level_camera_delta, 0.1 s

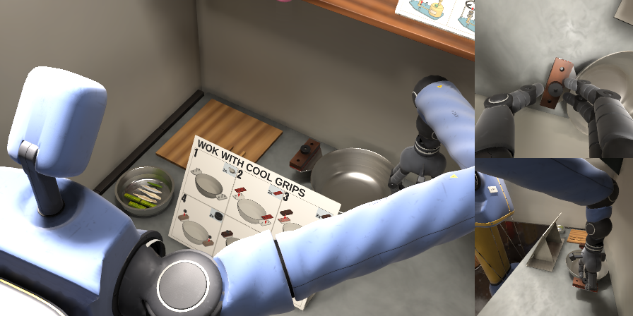R 440 1426 1193, 0 100 0, -95 0 32, 36, tips 0 -30 177, 15 28 178, -15 29 179. Base. Camera 1549, -1 73 68, 100 1 0

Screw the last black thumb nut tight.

R500500500501465500501t500500500i500500500m500500500 B500500500
